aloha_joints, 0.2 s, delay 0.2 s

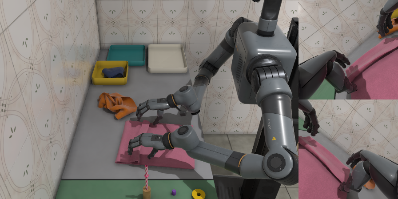R joints 24 24 -70 107 -31 -74 81, 499 50 869, 42 4 -90, 90 8 43, 62, tips 17 7 124, 27 86 125, 6 86 125, -16 86 121. L joints -10 68 -35 122 -27 -34 88, 500 253 868, 43 -5 -90, -90 10 -43, 63, tips 17 -7 124, 27 -86 125, 6 -87 125, -16 -87 121. Torso joints 670. Base. Camera 380 1099 1734, 8 -81 -58, -99 -10 0
[-0.175, 1.190, -0.606, 2.129, -0.473, -0.594, 1.538, 0.65, 0.017, -0.007, 0.124, 0.027, -0.086, 0.125, 0.006, -0.087, 0.125, -0.016, -0.087, 0.121, 0.416, 0.416, -1.223, 1.869, -0.539, -1.299, 1.409, 0.65, 0.017, 0.007, 0.124, 0.027, 0.086, 0.125, 0.006, 0.086, 0.125, -0.016, 0.086, 0.121, 0.670, 0.000, 0.000, 0.000]

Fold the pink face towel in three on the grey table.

[0.056, 1.329, -0.751, 2.203, -0.053, -0.729, 1.379, 0.73, 0.017, -0.003, 0.124, 0.027, -0.090, 0.125, 0.006, -0.090, 0.124, -0.016, -0.090, 0.121, 0.464, 0.372, -1.150, 1.905, -0.282, -1.399, 1.261, 0.72, 0.017, 0.004, 0.124, 0.027, 0.090, 0.125, 0.006, 0.090, 0.125, -0.016, 0.090, 0.121, 0.670, 0.000, 0.000, 0.000]
